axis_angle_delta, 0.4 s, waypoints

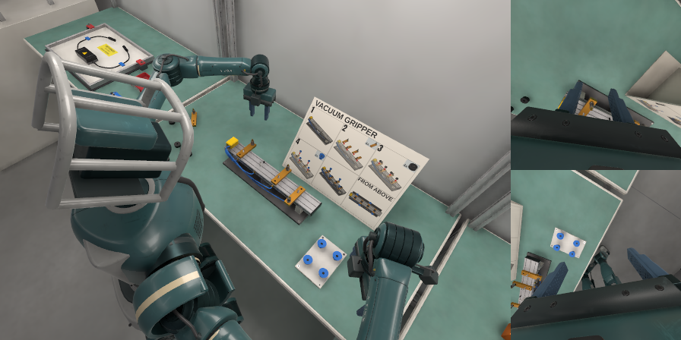R 386 -350 276, 0 0 -100, -55 -83 0, 110. L 525 332 164, 0 -1 -100, 60 -80 1, 48. Base. Camera 97 -398 923, 30 53 -80, 87 -49 0

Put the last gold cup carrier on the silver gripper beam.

right position: 0.0 0.0 0.0
left position: 1.1 9.3 0.7; rotation: 0.02 -0.01 1.00 5.8
